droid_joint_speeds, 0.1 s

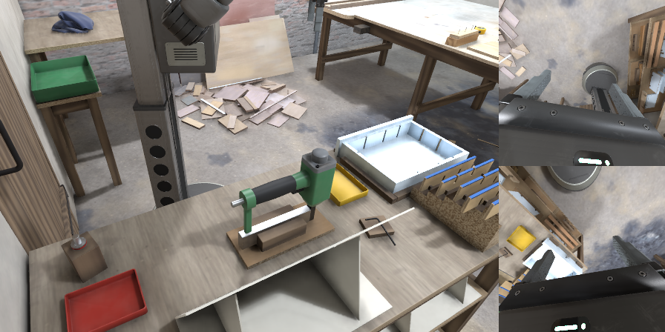R joints 133 4 -108 101 -67 39 -173, 457 -29 373, 0 0 -100, 0 100 0, 110. L joints -29 145 28 102 -64 42 139, 490 402 384, 0 0 -100, 0 -100 0, 110. Torso joints 755. Base. Camera 208 -1203 687, 3 79 -61, 100 -3 1

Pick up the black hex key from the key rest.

[-0.02, 0.01, -0.03, -0.03, 0.01, 0.00, -0.05, 0.00, -0.05, 0.04, 0.01, -0.05, 0.01, 0.02, 0.00, 0.00, 0.000, 0.245, -0.007, -0.65]
